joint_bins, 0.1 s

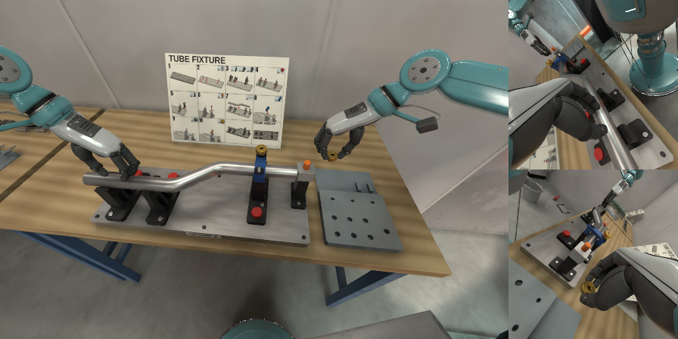R joints 107 68 -98 103 118 -61 -46, 470 -269 1000, 1 0 -100, 28 96 0, 21, tips 15 26 124, 22 62 126, 4 62 125. L joints 104 52 -92 90 118 -81 -65, 487 250 1009, 4 17 -99, 19 97 17, 30, tips 15 -24 125, 24 -69 125, 7 -70 125. Torso joints 284. Base. Camera 153 -14 1338, 66 -11 -74, -17 -99 0

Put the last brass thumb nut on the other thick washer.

133 122 132 133 126 127 142 17 128 128 128 128 128 128 128 128 128 128 128 128 128 128 128 128 86 128 128 128 128 128 128 128 128 128 128 128 128 128
